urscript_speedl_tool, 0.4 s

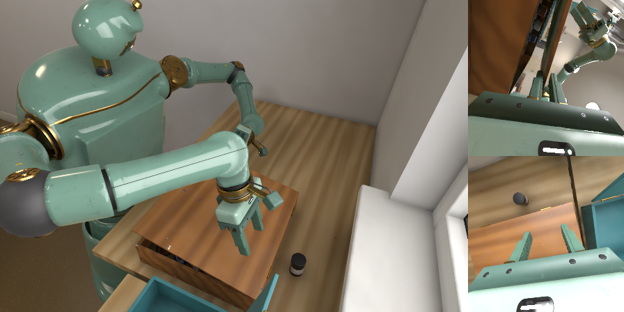R 43 512 365, 25 96 -14, -46 -1 -89, 58. L -18 550 661, -41 0 -91, 21 -97 -9, 14. Base. Camera 672, 1 63 78, 100 -1 0

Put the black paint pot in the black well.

speedl(in_tool([0.093, -0.092, 0.077, 0.03, 0.03, -0.12]), a=5) # right
rq_move(117) # right
speedl(in_tool([0.000, 0.000, 0.000, 0.00, 0.00, 0.00]), a=5) # left
rq_move(224) # left
set_base([0.000, 0.000, 0.000])
